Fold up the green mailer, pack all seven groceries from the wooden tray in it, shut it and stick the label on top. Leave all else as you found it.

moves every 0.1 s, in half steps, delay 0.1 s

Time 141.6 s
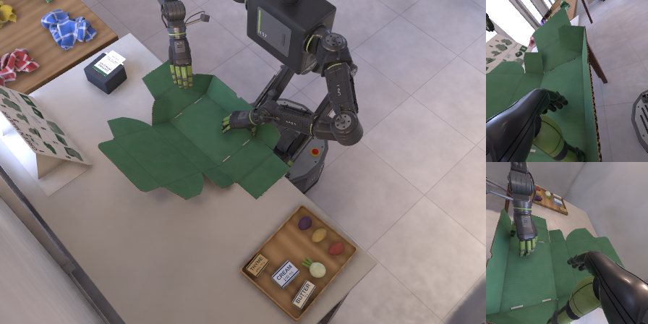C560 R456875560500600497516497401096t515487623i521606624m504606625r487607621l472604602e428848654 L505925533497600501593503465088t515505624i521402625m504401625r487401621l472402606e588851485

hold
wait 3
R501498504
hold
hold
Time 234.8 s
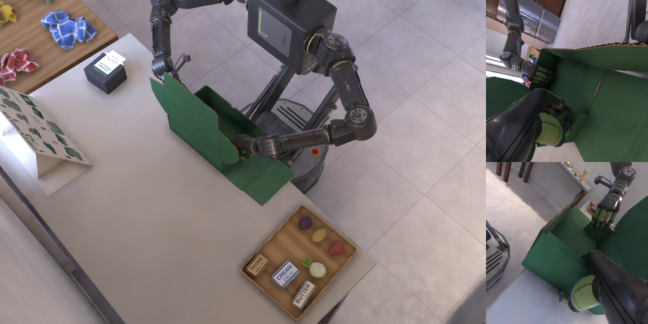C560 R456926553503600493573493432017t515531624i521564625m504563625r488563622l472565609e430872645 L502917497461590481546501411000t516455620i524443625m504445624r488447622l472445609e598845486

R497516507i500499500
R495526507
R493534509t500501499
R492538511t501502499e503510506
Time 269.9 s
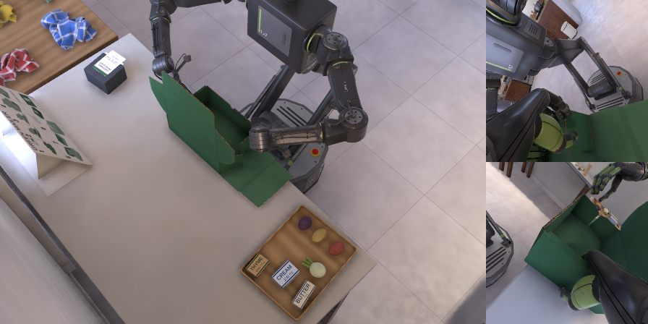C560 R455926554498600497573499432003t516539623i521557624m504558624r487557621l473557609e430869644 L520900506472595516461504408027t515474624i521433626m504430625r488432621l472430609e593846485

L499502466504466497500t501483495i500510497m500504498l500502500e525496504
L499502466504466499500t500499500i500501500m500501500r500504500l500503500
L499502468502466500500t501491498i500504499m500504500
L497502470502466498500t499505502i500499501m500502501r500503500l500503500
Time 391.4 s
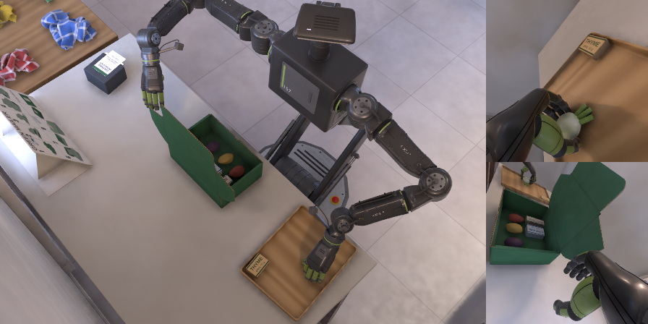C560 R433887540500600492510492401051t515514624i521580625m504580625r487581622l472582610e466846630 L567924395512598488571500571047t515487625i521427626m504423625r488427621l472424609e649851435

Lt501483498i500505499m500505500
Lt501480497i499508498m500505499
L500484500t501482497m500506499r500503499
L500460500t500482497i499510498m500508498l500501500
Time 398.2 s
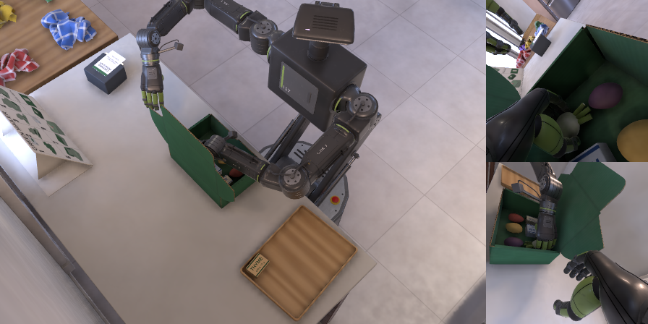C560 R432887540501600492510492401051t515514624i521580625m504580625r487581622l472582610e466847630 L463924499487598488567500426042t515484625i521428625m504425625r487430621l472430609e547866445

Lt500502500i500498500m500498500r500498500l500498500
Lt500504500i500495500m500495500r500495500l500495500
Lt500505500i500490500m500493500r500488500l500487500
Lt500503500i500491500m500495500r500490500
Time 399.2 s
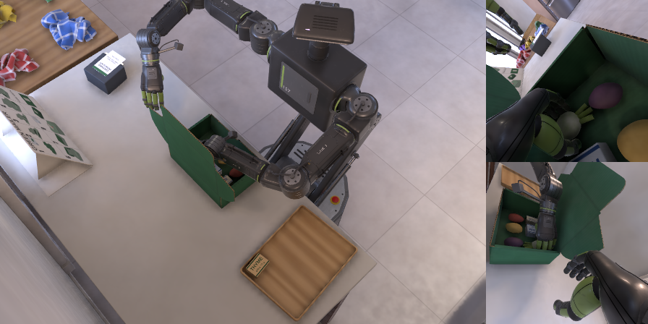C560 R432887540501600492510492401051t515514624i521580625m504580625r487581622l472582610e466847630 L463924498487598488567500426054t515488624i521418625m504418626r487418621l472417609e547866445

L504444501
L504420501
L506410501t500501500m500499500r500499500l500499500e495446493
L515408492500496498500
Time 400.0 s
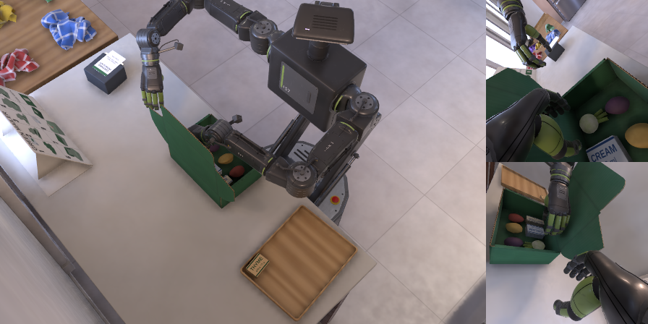C560 R432887540501600492510491401051t515514624i521580625m504580625r487581622l472582610e466847630 L468898494488599489573501431058t515490624i521417625m504416625r487416621l472414609e552851437

L573500446505470495500t500504500i500496500m500496500r500496500
L571500448505470495500e571494461
L571500448506470497500t500504500i500496500m500496500r500496500l500496499e575494464
L571498448506470497500e578496468
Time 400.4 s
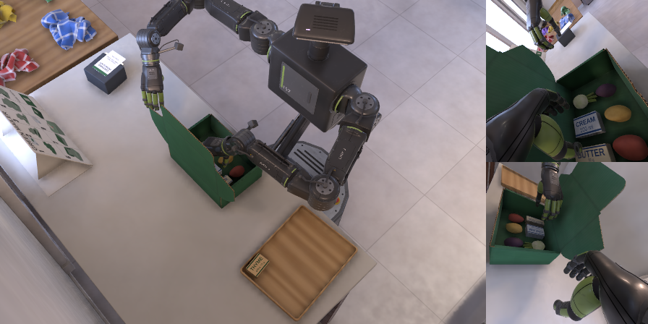C560 R432887540501600492510492401051t515514624i521580625m504580625r487581622l472582610e466846630 L484898483492599491586502449066t515494624i521413625m504412625r487412621l473412609e568851427

L571500448506470497500t500504500i500496500m500496500r500496500l499495498e577500474
L571496447506472497500
L571496447506472497500t500503500i500497500
L570496445506470497500l500497499
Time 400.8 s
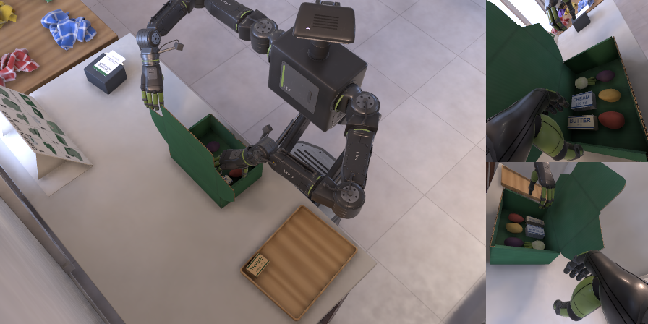C560 R432887540501600492510492401051t515514624i521580625m504580625r487581622l472582610e466846630 L499898471496600494595502470074t515497625i521409626m504408625r487408621l473409608e585850421

L570496445505470495500t501500500i499500500r500503500l500499500
L570494445505470495500t501494500i499503500m500502500
L569494447506470497500t500496500i500504500m500503500
L560494444504472499500t500496500i500502500m500502500
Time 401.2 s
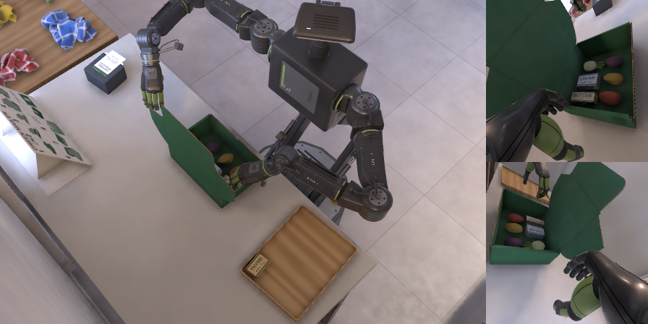C560 R432887540501600492510492401051t515514624i521580625m504580625r487581622l472582610e466846630 L514897460499600498600501492074t515498625i521408626m504408625r487409621l473408608e605850419

L548498442502472498500t500501500
L535502440502470498500
L527504437500470500500t500503500i500498500m500499500r500498500l500499499
L522504436500470500500
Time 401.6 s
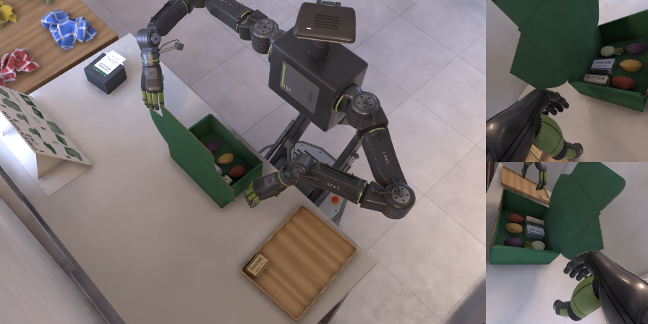C560 R432887540501600492510492401051t515514624i521580625m504580625r487581622l472582610e466846630 L525897447500600500599500515070t515495625i521410626m504410625r487410621l473408608e620850421

L522504434500470500500t500503500i500498500m500498500r500497500l500497499
L522504436500468500500l500499500
L522504436500468500500t500502500i500498500m500497500r500498500e523492507
L522502436498470498500l500499500
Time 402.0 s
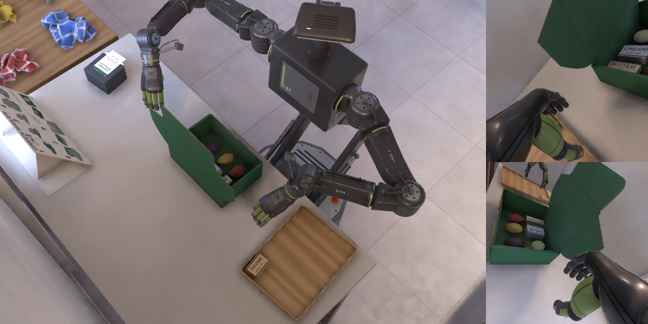C560 R432887540501600492510492401051t515514624i521580625m504580625r487581622l472582610e466846630 L529898433500600500593500537075t515498625i521408626m504408625r487407621l473406607e627850423

L518504434498470498500t500502500i500498500
L500514433500470500500t500501500
L479526428500470500500
L461532429500472500500
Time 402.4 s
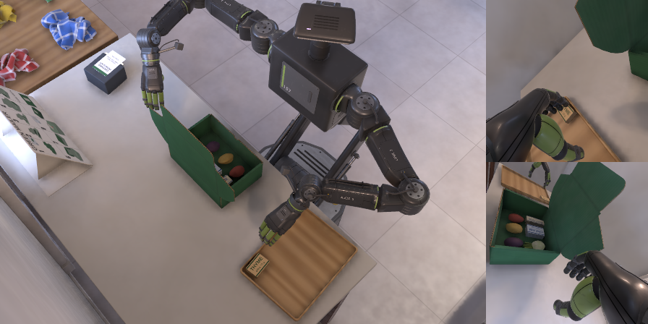C560 R432887540500600492510492401051t515514624i521580625m504580625r487581622l472582610e466846630 L532900419500600500582500557079t515500625i521406626m504406625r487406621l473406607e629850424

L451538433498472500500
L450546437498474500500
L455550444498476500500e436518490
L472546464498486500500
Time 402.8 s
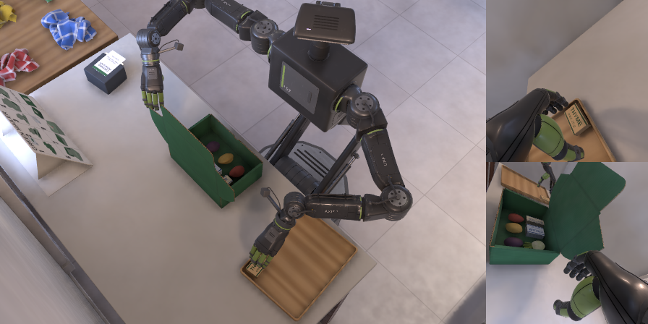C560 R432887539501600492510492401051t515514624i521580625m504580625r487581622l472582610e466846630 L522909404501600500568499573079t515500625i521406626m504406625r487406621l473406607e616854421

L490536485498494502500
L500518498
hold
hold
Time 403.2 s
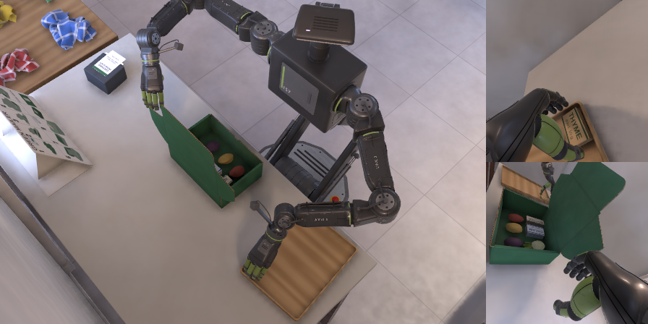C560 R432887540500600492510492401051t515514624i521580625m504580625r487581622l472582610e466847630 L518917399500600500563500578079t515500625i521406626m504406625r487406621l473406607e611857420

hold
hold
hold
L502512502
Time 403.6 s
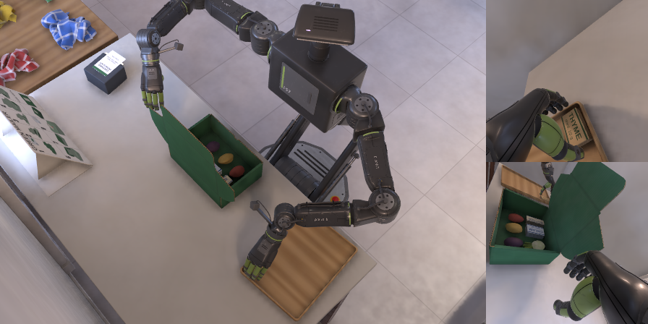C560 R432887540501600492510492401051t515514624i521580625m504580625r487581622l472582610e466847630 L518917399500600500563500578079t515500625i521406626m504406625r487406621l473406607e610857420

L504522501
L504524501
L502520500
L502514500
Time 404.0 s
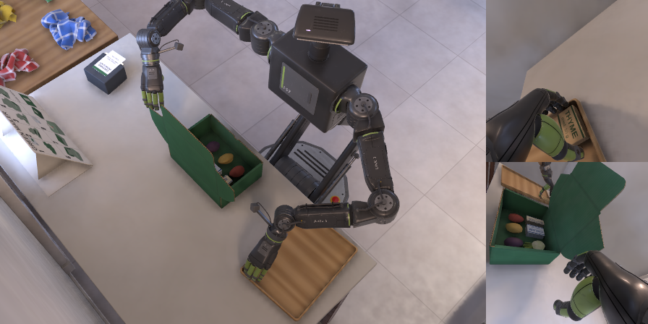C560 R432887540501600492510492401051t515514624i521580625m504580625r487581622l472582610e466847630 L519921399500600500563500578079t515500625i521406626m504406625r487406621l473406607e610858420

L504514501
hold
Li501499500
L502512500503500495500
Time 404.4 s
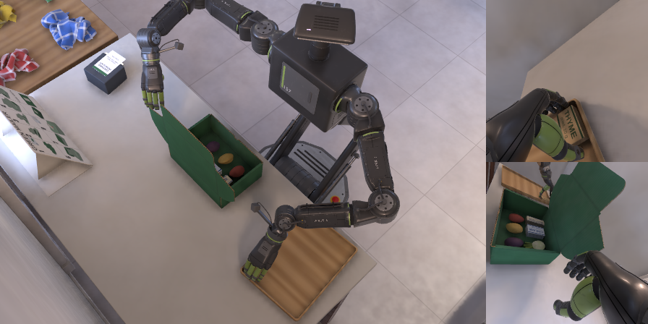C560 R433887540500600491510491401051t515514624i521580625m504580625r487581622l472582610e466847630 L518922399498600498563502578079t515500625i520407625m504406625r487406621l473406607e611859421

hold
hold
Lt500496500i501504500m500505500r500506500l500505502
hold
Lt500496500i501505500l500505501
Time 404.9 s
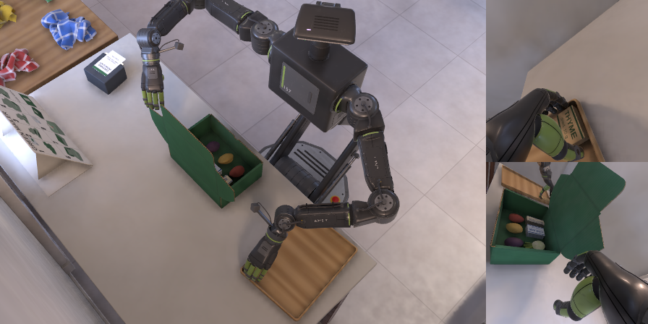C560 R433887540500600492510492401051t515514624i521580625m504580625r487581622l472582610e466847630 L518922399498600498563502578075t515499625i521407625m504408625r487409621l473409608e610859421

Lt500496500i500506500m500505500r500505500l500504500
Lt500496500i500507501m500505500r500505500l500503500
Lt500496500m500505500r500505500l499505500
Lt500501500m500499500r500501500l500505500
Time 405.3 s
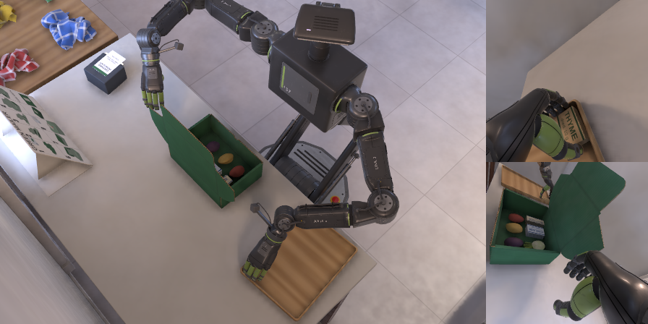C560 R432887540501600492510492401051t515514624i521580625m504580625r487581622l472582610e466847630 L518922398498600498563502578069t515495624i520409625m504413626r487415621l473414609e610859420

Li501506500l500505500
Li501505500l500504500
Lt500498500i501501500m500501500l500497500
Lt500493500i500503500m500502499r500501500l500495500
Lt500492500i500504501m500503500
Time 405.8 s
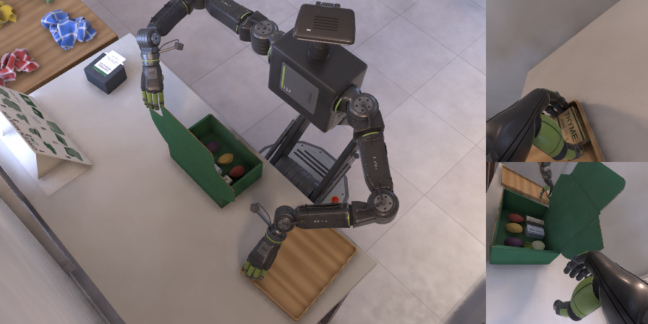C560 R432887540501600492510492401051t515514624i521580625m504580625r487581622l472582610e466847630 L518922398498600498563502578071t515496624i521409625m504412626r487415621l473420609e610859420

L507506503t500495500i500503501m501500500r500499500l500495500
L509502503t499501500i501501501m500497500r500495500l500496500
L511502504t499505500i501500500m500495500r500492500l500492498
L513504508t499506500m500496500
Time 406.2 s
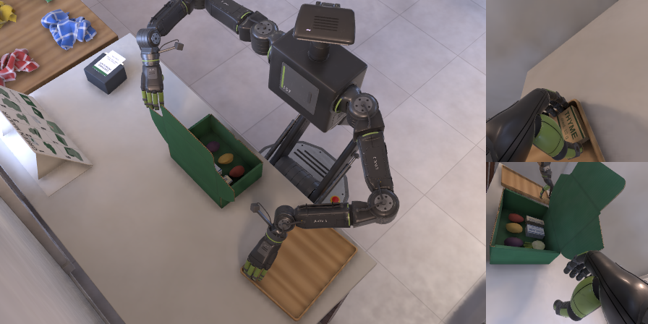C560 R432887540501600492510492401051t515514624i521580625m504580625r487581622l472582610e466847630 L518922399499600499563502578069t516494624i521407625m504411625r487413621l472412609e610859421

L514506512i500501500l500495498
L512502510t500502500
L511502508
L509504509
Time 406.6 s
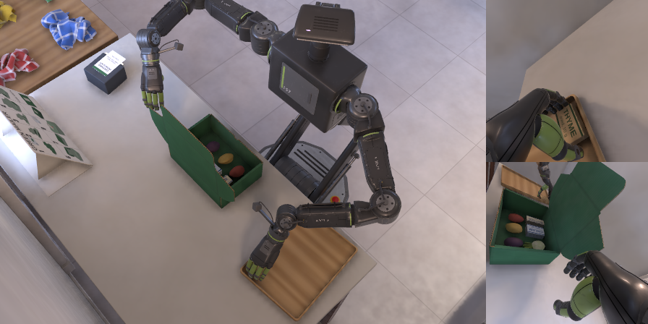C560 R432887540501600492510492401051t515514624i521580625m504580625r487581622l472582610e466847630 L521923401500600500563500578077t515499624i521407625m504407625r487407621l472406607e612859421

L507504505l500501500
L504502499
Ll500501501
Ll500501501
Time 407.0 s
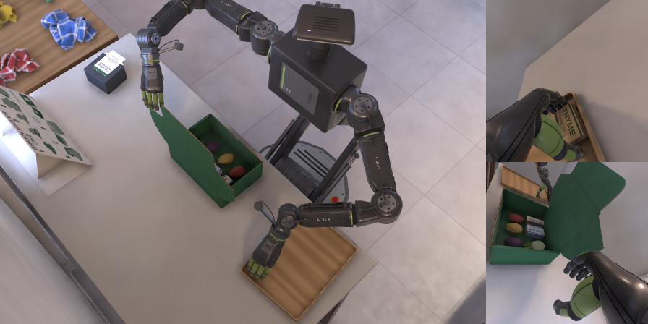C560 R432887540501600492510492401051t515514624i521580625m504580625r487581622l472582610e466847630 L522924401500600500563500578077t515499624i521407625m504407625r487407621l472407607e613860421

hold
Ll500499500
Lt500495500i500506500m500505500r501506500l500504501
Ll500505501
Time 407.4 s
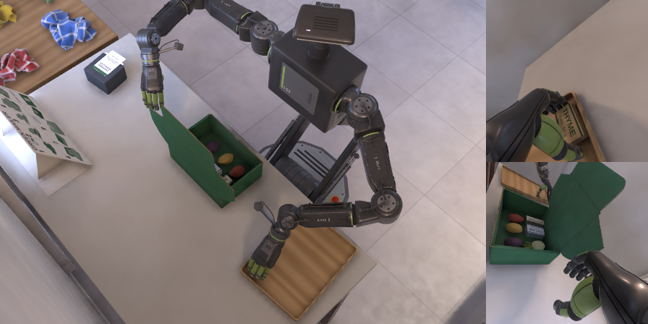C560 R432887540501600492510492401051t515514624i521580625m504580625r487581622l472582610e466847630 L522924401500600500563500578077t515499624i521407625m504407625r487407621l472407608e613860421

Li500506500m500505500l500506501
Lt500496500i500506500m500505500r500505500
Lt500501500i500501500m500505500r500505500l499499499
Lm500505500r500505500
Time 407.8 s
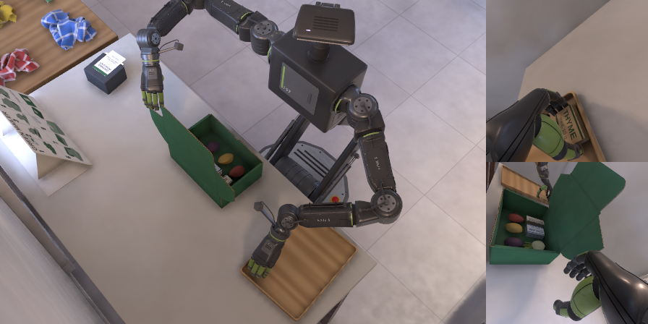C560 R432887540501600492510492401051t515514624i521580625m504580625r487581622l472582610e466847630 L522924401500600500563500578067t515496624i521414625m504413626r488414621l473417611e613860421

Lt500495500i500502500m500500499r499500500l499500498
Lt500488500i500505500r499500500
Lt500482500i500508500m500500499
L502494502t500485500m500503500r501501500
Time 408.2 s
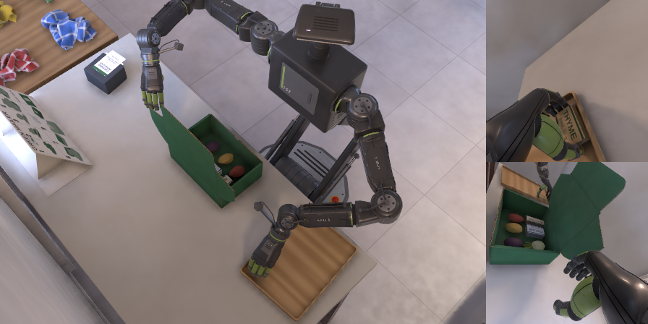C560 R432887540501600492510492401051t515514624i521580625m504580625r487581622l472582610e466847630 L522924401500600500563500578066t515495624i521414625m504413625r487414621l473418609e613860421

L502472502t500486500i499509500m500505500r501502500l500501500
L505446503l500501500
L521430517e524468500
L538426537e539464504
